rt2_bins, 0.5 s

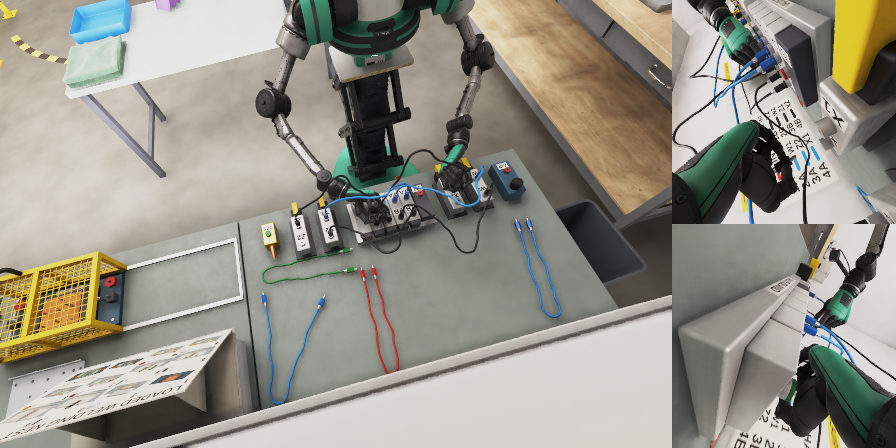R 614 -173 73, 96 14 -25, -14 99 3, 1, tips 15 35 106, 20 58 107, 7 45 63, -10 43 56, -22 42 51. L 611 99 127, 96 20 -20, -20 98 0, 3, tips 19 -33 107, 19 -56 108, 6 -45 63, -10 -43 56, -22 -42 51. Base. Camera 1053 -339 992, -46 3 -89, 25 96 -9

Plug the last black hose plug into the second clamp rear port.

0 128 128 134 128 128 128 255 128 128 127 128 128 128 128 128 128 128 128 128 128 128 128 128 128 128 128 128 128 255 128 128 128 128 128 128 128 128 128 128 128 128 128 128 128 128 128 128
